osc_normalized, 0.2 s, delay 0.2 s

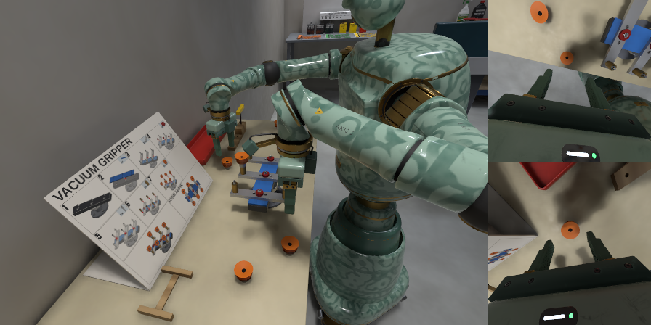R 562 -21 92, 0 0 -100, -54 -84 1, 64. L 363 355 182, 0 -1 -100, -18 -98 1, 64. Base. Camera 418 788 566, 8 -83 -55, -100 -5 -7

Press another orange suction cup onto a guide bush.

[0.001, -0.004, -0.180, -0.009, -0.016, 0.001, -0.16, 0.000, 0.000, 0.000, 0.000, 0.000, 0.000, -0.17, 0.000, 0.000, 0.000]
